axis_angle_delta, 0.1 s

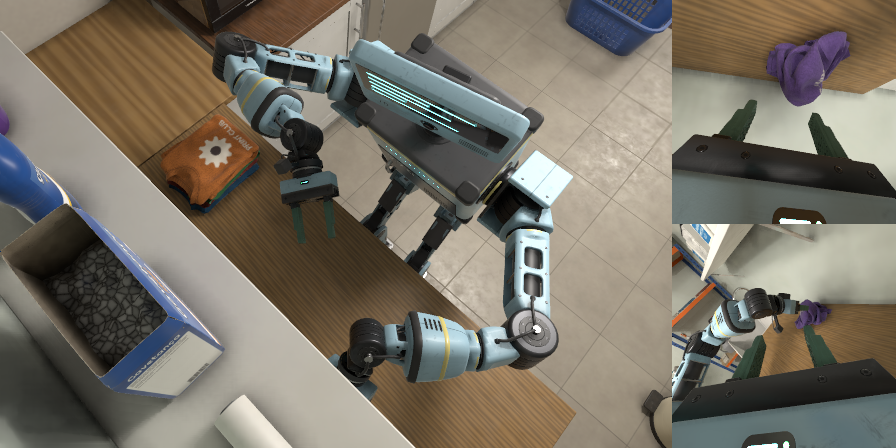R 469 -15 1269, 59 77 -26, 68 -64 -35, 54. L 693 240 1099, 67 17 -72, -8 98 16, 73. Base. Camera 701 238 2134, -29 -26 -92, -69 73 2

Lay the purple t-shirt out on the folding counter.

right position: -0.2 1.8 1.2; rotation: -0.31 -0.73 0.61 9.0
left position: 3.1 1.9 -2.0; rotation: -0.69 -0.04 0.73 6.9; gripper: 7.8
base: 0.0 0.0 0.0
